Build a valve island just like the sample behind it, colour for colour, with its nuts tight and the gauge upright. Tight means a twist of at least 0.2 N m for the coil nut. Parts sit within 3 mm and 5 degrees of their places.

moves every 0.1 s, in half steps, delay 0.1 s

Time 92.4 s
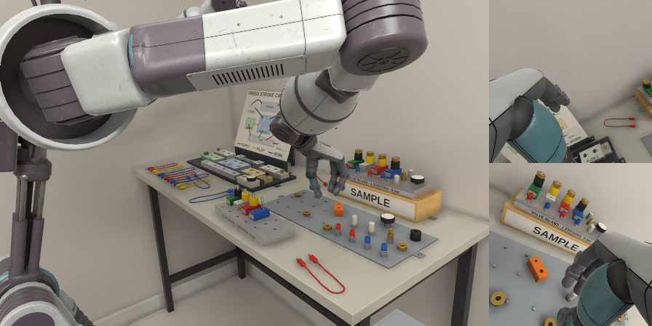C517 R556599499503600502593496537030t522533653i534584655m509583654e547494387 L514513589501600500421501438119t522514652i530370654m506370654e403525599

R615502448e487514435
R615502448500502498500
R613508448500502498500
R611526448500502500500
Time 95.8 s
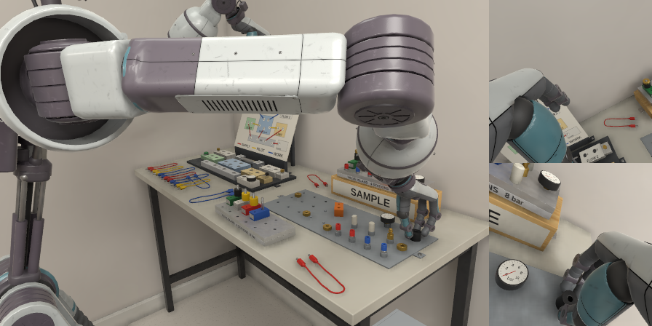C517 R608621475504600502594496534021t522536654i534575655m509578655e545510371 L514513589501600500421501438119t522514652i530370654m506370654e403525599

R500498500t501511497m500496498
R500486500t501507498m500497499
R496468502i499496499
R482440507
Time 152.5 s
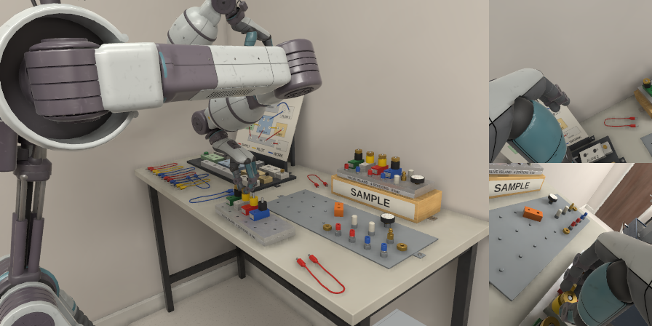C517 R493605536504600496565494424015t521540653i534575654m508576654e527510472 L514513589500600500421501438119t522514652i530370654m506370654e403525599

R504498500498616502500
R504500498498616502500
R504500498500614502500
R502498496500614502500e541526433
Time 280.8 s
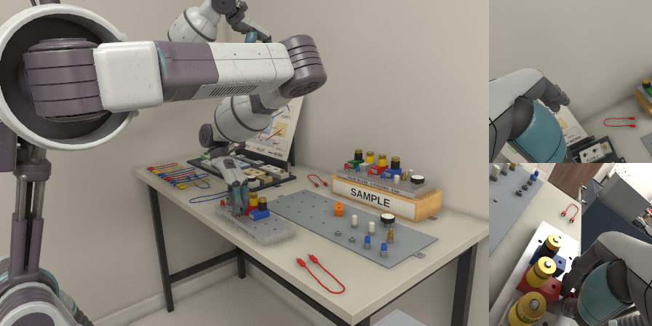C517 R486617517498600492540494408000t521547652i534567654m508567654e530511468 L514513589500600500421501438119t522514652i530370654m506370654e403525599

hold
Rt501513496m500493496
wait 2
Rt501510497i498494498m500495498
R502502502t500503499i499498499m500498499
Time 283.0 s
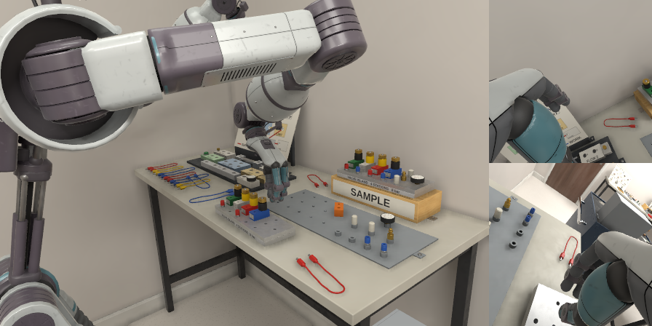C517 R520599498496600492538494408018t521539653i533577655m509577655e544494436 L514513589501600500421501438119t522514652i530370654m506370654e403525599

R602502441500502500500e518490418
R604502438500502500500e514492421
R606500438e511492425
R602504439500502498500e509496431
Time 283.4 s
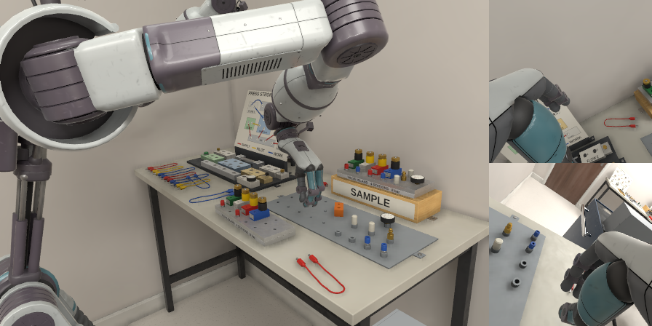C517 R543599485496600492537494407018t521539653i533577655m509577655e547492419 L514513589501600500421501438119t522514652i530370654m506370654e403525599

R602514439e508504437
R602524443500502498500e504510446
R594544447e503520460
R581558452500502500500
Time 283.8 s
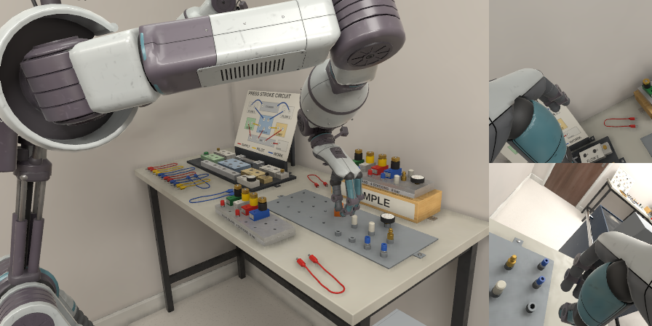C517 R561603474495600492535494407018t521539653i533577655m509577655e548493409 L514512589501600500421501438119t522514652i530370654m506370654e403525599

R558552464
R539532479
R516516493
hold
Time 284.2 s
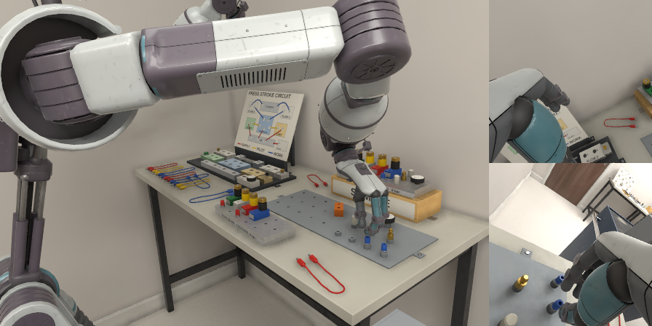C517 R573612467494600492534494406018t521539653i533577655m509577655e549498405 L514513589501600500421501438119t522514652i530370654m506370654e403525599

R498500502
hold
hold
hold
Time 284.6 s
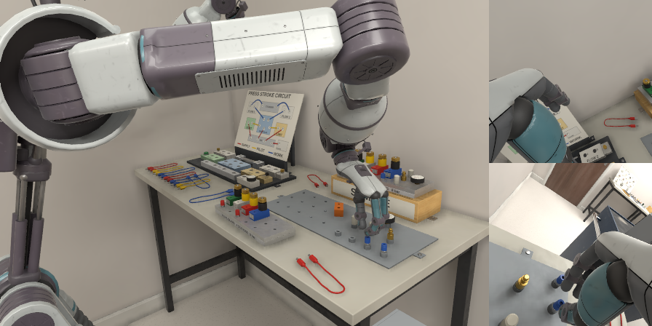C517 R573612468495600492535494406018t521539653i533577655m509577655e549498405 L514513589501600500421501438119t522514652i530370654m506370654e403525599

hold
hold
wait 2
R500508500
R498516500
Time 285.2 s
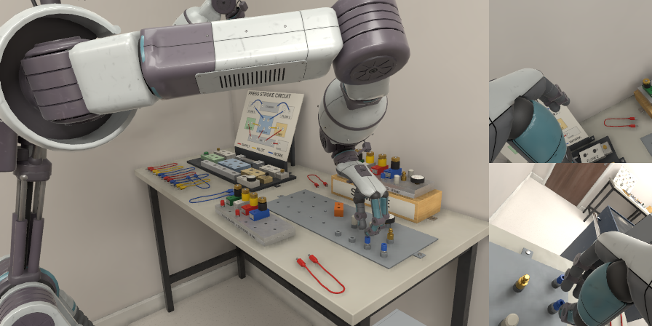C517 R573613468495600492535494406018t521539653i533577655m509577655e549499405 L514513589501600500421501438119t522514652i530370654m506370654e403525599

R498524500
R500524500
R500522500
R500516500
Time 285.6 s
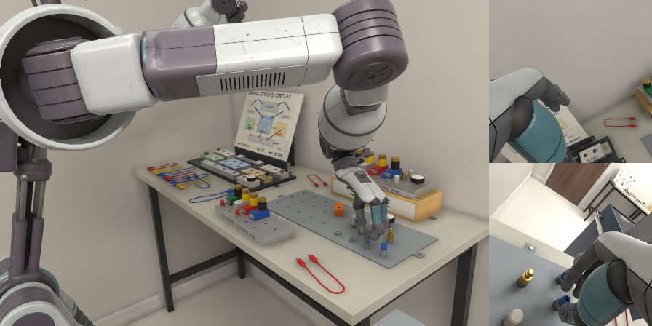C517 R573618468495600492535494406018t521539653i533577655m509577655e549502406 L514513589500600500421501438119t522514652i530370654m506370654e403525599

R500508500
hold
hold
Rt500502500i500498500m500498500
Rt500505500i500495500m500495500
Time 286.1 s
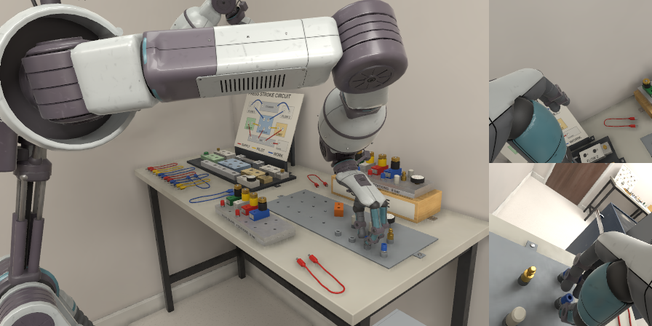C517 R572619468495600492535494406017t521539653i533577655m509577655e549502407 L514513589501600500421501438119t522514652i530370654m506370654e403525599

Rt500505500i500495500m500494500
Rt500505500i500494500m500494500
Rt500505500i500494500m500494500
Rt500500499i500499500m500494500
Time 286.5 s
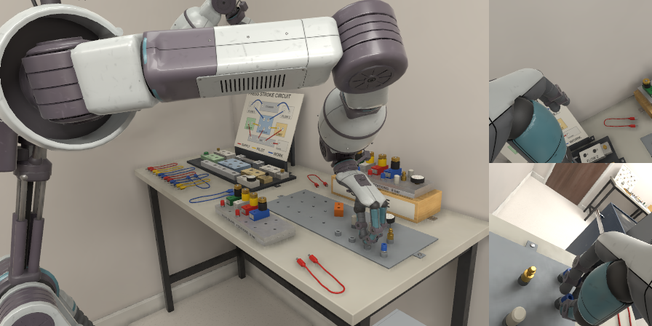C517 R573619468495600492535494406006t521544653i534571655m509570655e549502407 L514513589500600500421501438119t522514652i530370654m506370654e403525599

Rt500501499i500498499m500499499
Rt501505498i499497498m500499498
Rt501509498i499496499m500499498
hold
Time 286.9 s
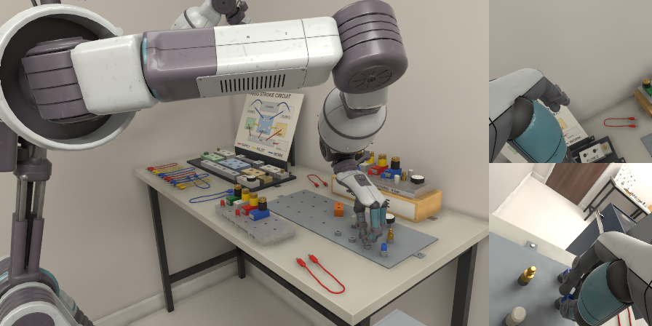C517 R573619468495600492535494406004t521545653i534569654m509568654e549502407 L514513589500600500421501438119t522514652i530370654m506370654e403525599

hold
R500496500t500506498i499495498
R500492500
R500488500
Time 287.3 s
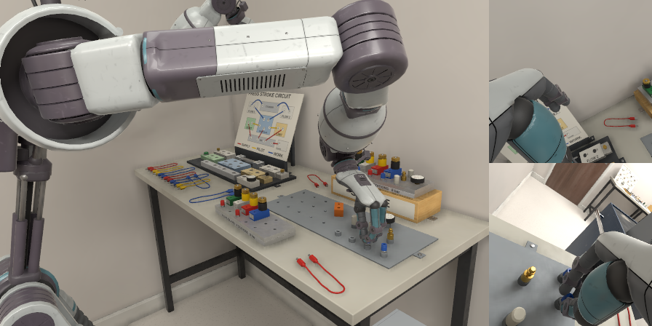C517 R573618468495600492535494406003t521546653i534569655m509568654e549502406 L514513589500600500421501438119t522514652i530370654m506370654e403525599

R498482500m500497499
R494474502
R488464507t501506499m500498499
R471444518e496466504
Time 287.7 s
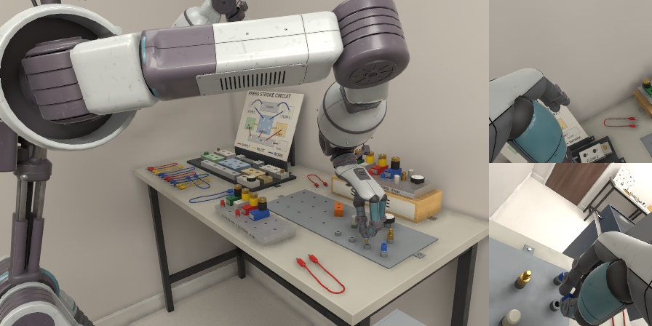C517 R572614468495600492535494406002t521546653i534569654m509568654e549500405 L514513589501600500421501438119t522514652i530370654m506370654e403525599

R452424533e495454514
R427420551
R408434559498502500500t501507498m500497499
R400458565t501508498
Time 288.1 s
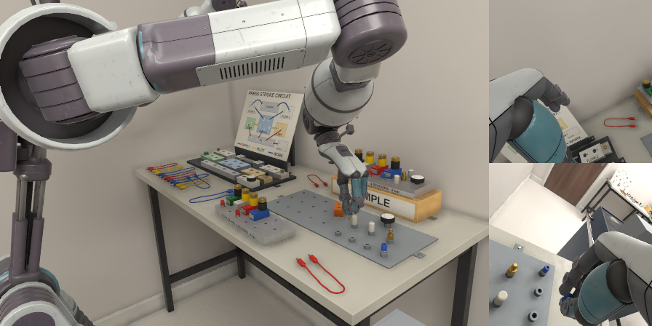C517 R557597477496600493534494406002t521546653i534569654m509568654e548491410 L514513589500600500421500438119t522514652i530370654m506370654e403525599

R401478567498502502500t501509497i499495498m500496498
R399496567e492502579
R399500567500502502500e488502583
R399500567500502502500e486506583
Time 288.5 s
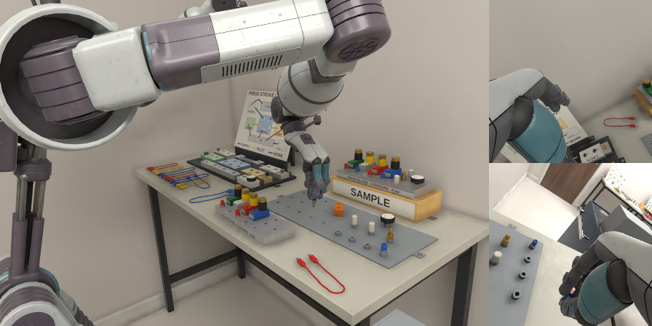C517 R539595489496600492533494406002t521546653i534569654m509568654e547490421 L514513589500600500421500438119t522514652i530370654m506370654e403525599

R396500566500502502500e482510584
R397502568500502502500e478514588
R399502567500502502500e474512588
R401504567500502502500
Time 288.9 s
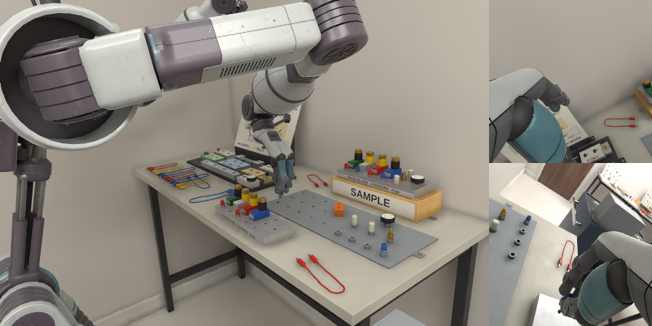C517 R514595505496600492532494405002t521546653i534569654m509568654e541492444 L514513589500600500421501438119t522514652i530370654m506370654e403525599

R400506565500502502500
R398520565500502502500t501507498i499495499m499497499
R400538563t501508498m499496499
R408554561t501509498e454544587
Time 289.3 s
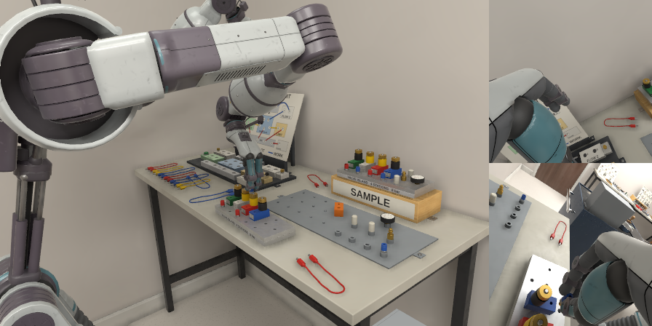C517 R493599519496600491531493405002t521546653i534569655m509568654e533499463 L514513589500600500421501438119t522514652i530370654m506370654e403525599

R422560554502502502500
R442550536t501509497
R465532521
R485514509
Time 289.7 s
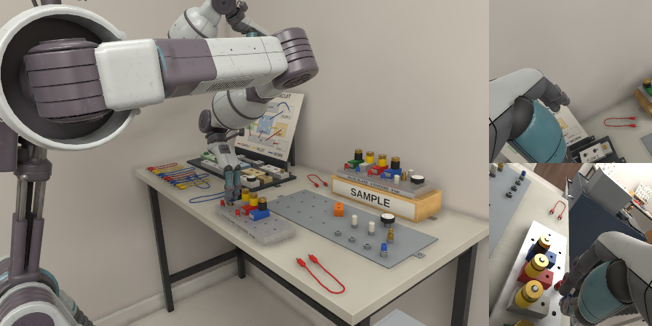C517 R481608527495600492530493405001t521547653i534569655m509568654e527506474 L514513589500600500421500438119t522514652i530370654m506370654e403525599

R496506502t501505498i499496498m500497498
R500502500500500500500m500497499
hold
Rt501507498i499497499m500498499
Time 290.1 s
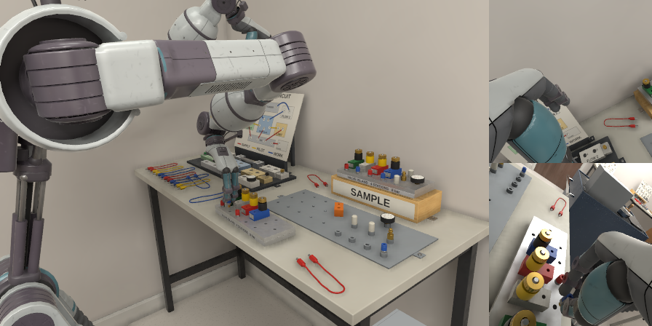C517 R479610527495600492530494405002t521546653i534568654m509567654e525508476 L514513589500600500421501438119t522514652i530370654m506370654e403525599

hold
hold
hold
hold
R500506502502500496500
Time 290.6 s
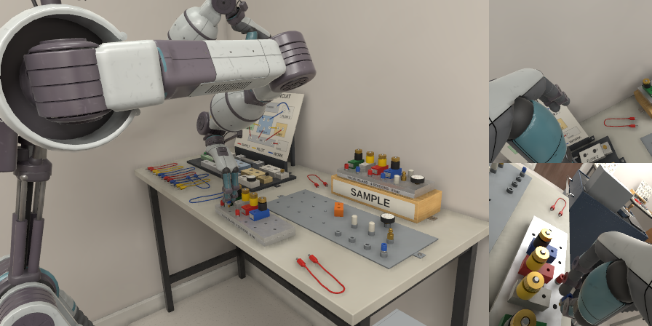C517 R479610527495600492530494405002t521546653i534569655m509568654e525508476 L514513589501600500421501438119t522514652i530370654m506370654e403525599

R500510504502500494500
R500514502500500494500
R502514502
R502510500
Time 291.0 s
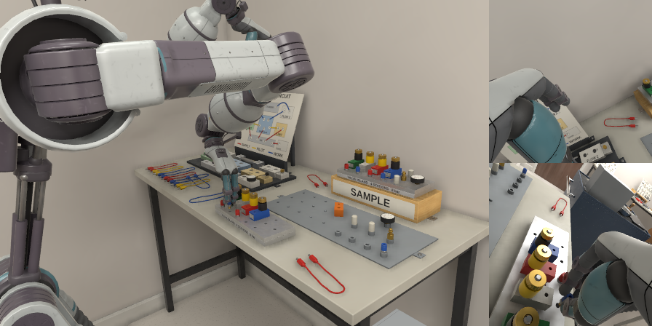C517 R480612528499600492530493405002t521546653i534569655m509568654e524509478 L514513589500600500421501438119t522514652i530370654m506370654e403525599

R500506500
hold
hold
hold
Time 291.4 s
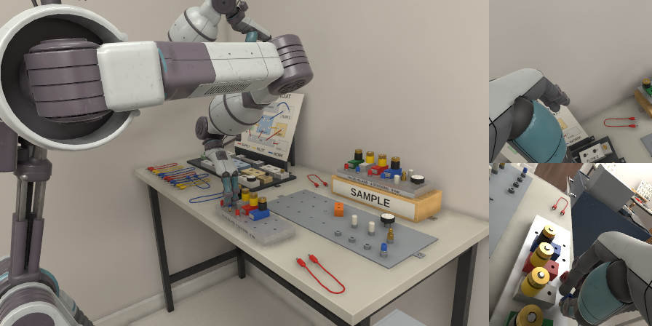C517 R480613528499600492530493405002t521546653i534569655m509568654e524509478 L514513589501600500421501438119t522514652i530370654m506370654e403525599

hold
R500500498
R500502496
R500504496
R498506496
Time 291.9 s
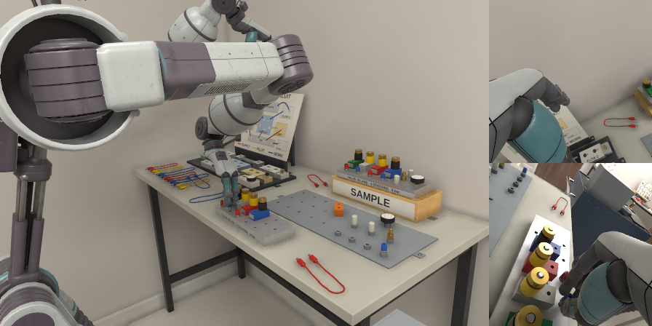C517 R480614527499600492530493405002t521546653i534569655m509568654e524510477 L514513589501600500421501438119t522514652i530370654m506370654e403525599

R498508498
R500508500
hold
R500506500t501508498i499496499m500497499
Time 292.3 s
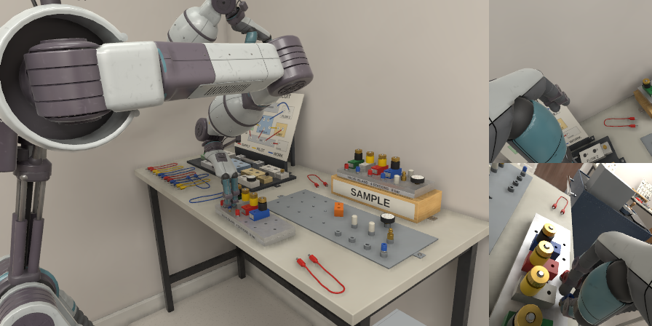C517 R480614527499600492530493405002t521546653i534569655m509568654e524510478 L514513589501600500421501438119t522514652i530370654m506370654e403525599

Ri499495499
Rt501509497m500496498
Rt501510497i499494498m500495498
R500506502t501515495i498492497m499493497
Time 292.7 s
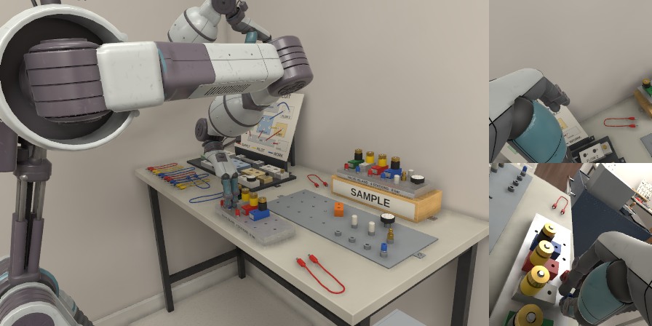C517 R480615527499600492530493405001t521547653i534569655m509568654e524510478 L514513589500600500421501438119t522514652i530370654m506370654e403525599

R500508504t501516495
R498514502i498492497m499493497
R498518502t502516495
R498522500
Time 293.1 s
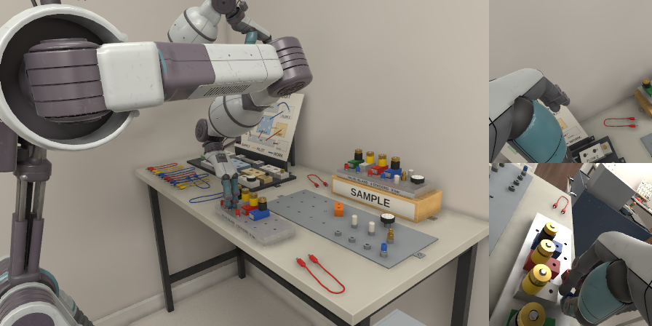C517 R480615528499600492530493405000t521549652i534569655m508566653e523511478 L514513589501600500421501438119t522514652i530370654m506370654e403525599

R500526500
R500522500
hold
R500510498
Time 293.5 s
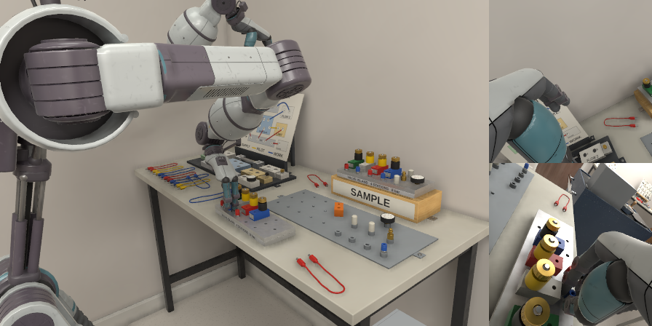C517 R479618528499600492530493405000t520550652i535569655m508563652e523513479 L514513589500600500421501438119t522514652i530370654m506370654e403525599

hold
hold
hold
R498510500
hold
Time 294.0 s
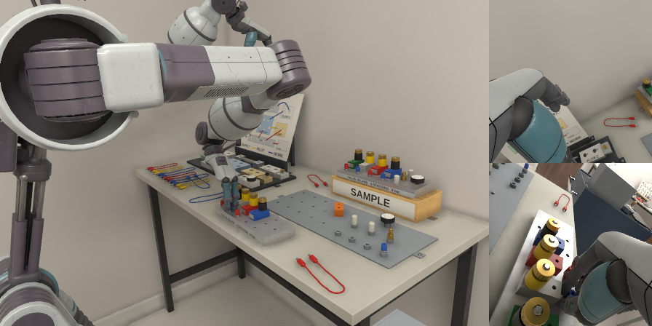C517 R479618528499600492530493405000t520550652i535569655m508563652e523513478 L514513589501600500421501438119t522514652i530370654m506370654e403525599

hold
R500506500
R500502500
R500500500
R500498500
hold
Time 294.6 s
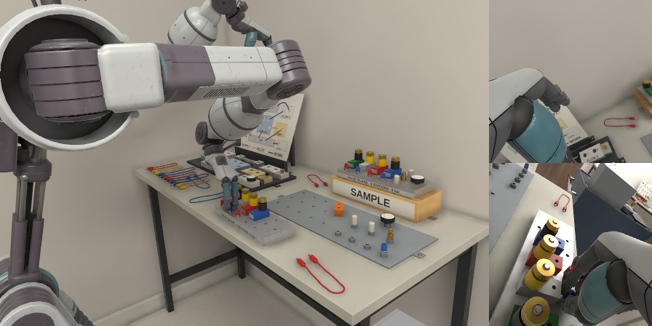C517 R479617528499600492530493405000t520550652i535570655m508563652e523512479 L514513589501600500421501438119t522514652i530370654m506370654e403525599

Rt502508497i498493497m501500499
Rt502509497i497492497m500499499
R500498500t502511496i497491497m500498499
Rt502513495i497489496m500497498
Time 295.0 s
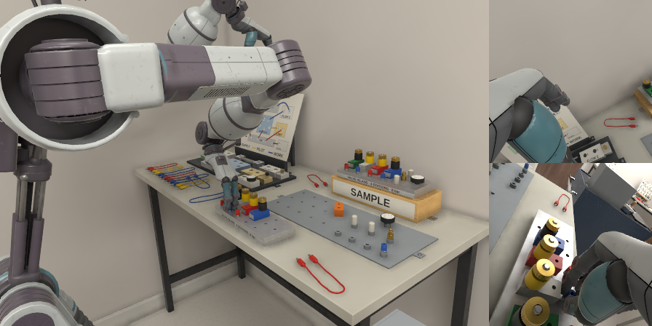C517 R479617528499600492530493405000t521550652i535570655m508564652e523512478 L514513589501600500421501438119t522514652i530370654m506370654e403525599

R498502500
R498506502m500496498
R498510502t502510497i497490497m500498500
R498510500t502508497i497491497
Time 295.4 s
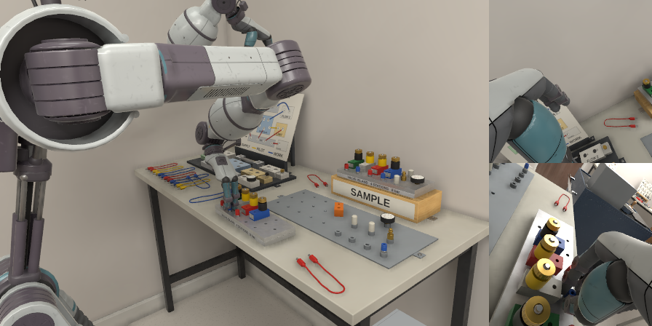C517 R479618529499600492530493405000t521551652i535570655m508564652e523513479 L514513589501600500421501438119t522514652i530370654m506370654e403525599

R498506500t502510497i497490497
R498502500t502512496i497489496m500497499
Rt502513495
Ri497488496m500496498
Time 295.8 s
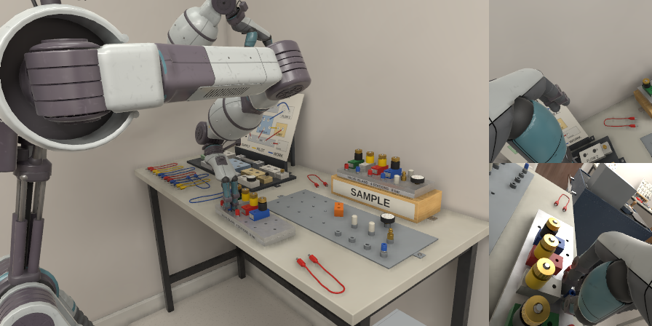C517 R479618529499600492530493405000t521551652i535570655m508563653e523513479 L514513589500600500421501438119t522514652i530370654m506370654e403525599

hold
hold
R500502500t502513496
Rt502507498i497493497m500501500
Rt501497500i499501498m501508501
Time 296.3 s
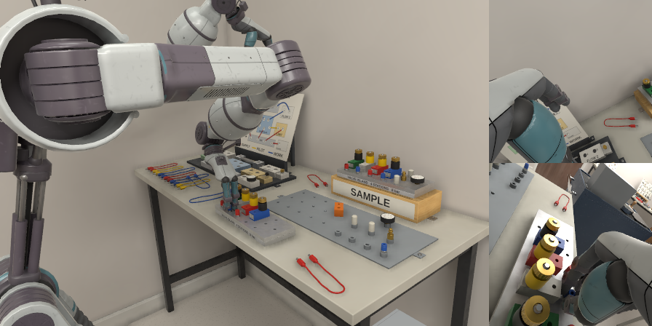C517 R479617529499600492530493405000t521550652i535570655m508563652e523513479 L514513589501600500421501438119t522514652i530370654m506370654e403525599

Rt500490501i500506499m501513502
Rt500488501i500506499m501513502
Rt500491501i499504500m501513503
Ri498502500m500509502
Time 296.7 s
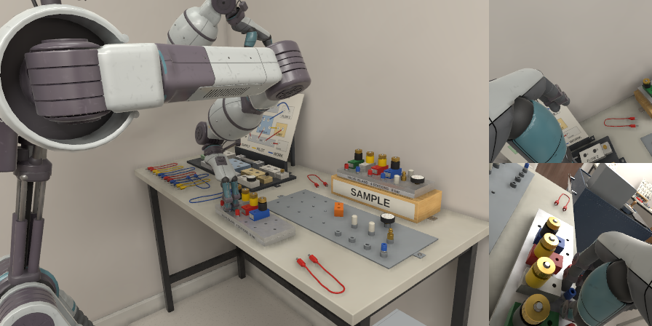C517 R479618529499600492530493405015t521541653i535577654m509575654e523513479 L514513589501600500421501438119t522514652i530370654m506370654e403525599

Ri498501500m500502500
Ri499500500m500498500
Ri500499500
Rm500498500
